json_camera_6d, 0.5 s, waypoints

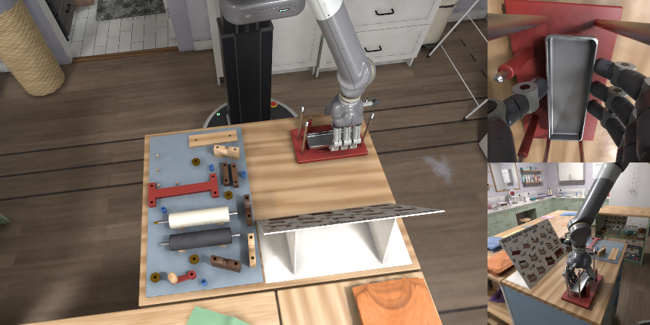R 317 -92 1230, 4 54 84, 13 83 -54, 51, tips 0 -38 176, 30 37 178, 0 37 178, -30 37 178. Base. Camera 1055, -4 -54 -84
{"arm": {"position": [0.317, -0.092, 1.230], "rotation": [0.990, -0.134, 0.037, 0.132, 0.830, -0.541], "gripper": 0.051, "thumb": [0.000, -0.038, 0.176], "index": [0.030, 0.037, 0.178], "middle": [0.000, 0.037, 0.178], "ring": [-0.030, 0.037, 0.178]}, "base": [0.000, 0.000, 0.000]}

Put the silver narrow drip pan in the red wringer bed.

{"arm": {"position": [0.312, -0.090, 1.235], "rotation": [0.988, -0.151, 0.006, 0.137, 0.876, -0.463], "gripper": 0.037, "thumb": [0.000, -0.029, 0.174], "index": [0.030, 0.031, 0.177], "middle": [0.000, 0.032, 0.177], "ring": [-0.030, 0.032, 0.177]}, "base": [0.000, 0.000, 0.000]}
